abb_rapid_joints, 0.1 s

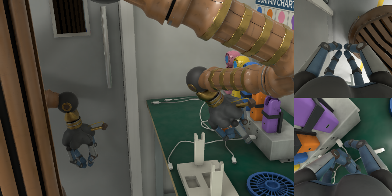R joints 42 67 -123 116 19 -91 -62, 614 -174 844, 54 -27 -80, -71 36 -61, 0, tips 0 34 115, 20 0 179, -1 -8 140, -20 0 179. L joints -34 -54 11 127 5 -66 137, 205 280 671, 16 0 -99, 34 -94 6, 16, tips 0 18 179, 18 0 178, 0 -18 179, -17 0 178. Torso joints 423. Base. Camera -193 -755 1386, 52 76 -38, 81 -58 -4
T_ROB_R: MoveAbsJ [42.2,66.7,-122.5,116.5,19.5,-91.1,-62.2], vmax, fine, tool0;
T_ROB_R: g_MoveTo 0.0;
T_ROB_R: Set_thumb [0.0,34.2,114.6];
T_ROB_R: Set_index [19.7,-0.3,179.0];
T_ROB_R: Set_middle [-0.6,-8.3,139.5];
T_ROB_R: Set_ring [-19.8,-0.3,178.7];
T_ROB_L: MoveAbsJ [-34.5,-53.7,11.2,126.9,5.3,-65.7,136.5], vmax, fine, tool0;
T_ROB_L: g_MoveTo 15.8;
T_ROB_L: Set_thumb [0.0,17.5,178.5];
T_ROB_L: Set_index [17.5,0.0,178.5];
T_ROB_L: Set_middle [0.0,-17.9,178.9];
T_ROB_L: Set_ring [-17.4,0.0,178.3];
Set_torso [423.0];
Set_base [0.0,0.0,0.0];

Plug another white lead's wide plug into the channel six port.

T_ROB_R: MoveAbsJ [42.1,66.5,-122.8,116.3,19.2,-91.0,-62.1], vmax, fine, tool0;
T_ROB_R: Set_thumb [0.0,33.2,118.6];
T_ROB_R: Set_index [19.7,-0.4,179.0];
T_ROB_R: Set_middle [-1.4,-14.9,129.6];
T_ROB_R: Set_ring [-19.7,-0.4,178.8];
T_ROB_L: g_MoveTo 15.7;
T_ROB_L: Set_thumb [0.0,17.4,178.5];
T_ROB_L: Set_index [17.8,0.0,178.6];
T_ROB_L: Set_middle [0.0,-17.8,178.6];
T_ROB_L: Set_ring [-17.7,0.0,178.4];
Set_base [0.0,-0.1,0.0];
